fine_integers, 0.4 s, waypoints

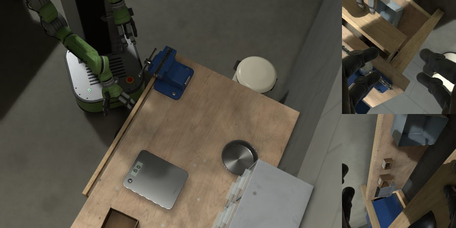R 513 -3 -13, 61 15 -77, 35 82 44, 126, tips 18 -74 147, 18 78 145, -18 71 147, -18 -74 147. L 291 118 224, 56 14 -82, -81 30 -50, 52, tips 18 34 147, 18 -34 147, -18 -34 147, -18 34 146. Camera 1215 -81 1698, -34 16 -93, 30 95 6
51268,-280,-1273,6581,24215,4347,12610,1842,-7406,14657,1842,7751,14496,-1842,7144,14733,-1842,-7372,14670,29146,11821,22383,-15518,20314,-3158,5219,1844,3393,14688,1842,-3425,14696,-1842,-3387,14652,-1842,3371,14626

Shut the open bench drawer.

57220,5623,-1199,6358,23693,4770,12610,1842,-7381,14669,1842,7415,14688,-1842,9522,13485,-1842,-7362,14674,29226,11904,22338,-15525,20320,-3170,5250,1844,3464,14681,1842,-3446,14651,-1842,-3338,14717,-1842,3350,14629
